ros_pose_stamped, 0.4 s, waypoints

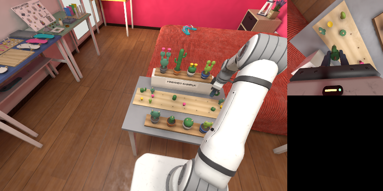R 619 -208 107, 0 -1 -100, -85 53 -1, 27. Base. Camera 0 162 752, 63 10 -77, 16 -99 0
pose: {position: {x: 0.6188, y: -0.2078, z: 0.1067}, orientation: {x: -0.487, y: 0.873, z: -0.003, w: 0.000}}
gripper: {position: 0.0271}
base: {forward: 0.0000, left: 0.0000, turn_left: 0.000}

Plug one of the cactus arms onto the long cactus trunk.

pose: {position: {x: 0.5982, y: -0.1850, z: 0.1318}, orientation: {x: -0.346, y: 0.938, z: 0.000, w: -0.003}}
gripper: {position: 0.0198}
base: {forward: 0.0001, left: 0.0000, turn_left: 0.000}
